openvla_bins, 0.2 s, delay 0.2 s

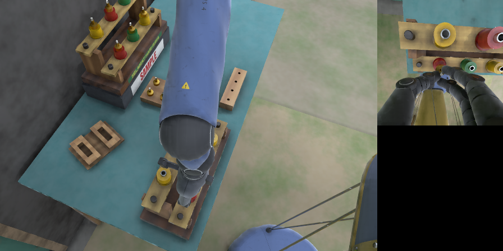R 8 174 772, -2 45 89, 39 -82 42, 0, tips 0 -10 176, 15 12 178, -15 3 175. Base. Camera 944, 2 -50 -86

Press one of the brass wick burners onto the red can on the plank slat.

128 132 136 128 128 128 0 128 128 128 128 128 128 128 128 128 128 128 128
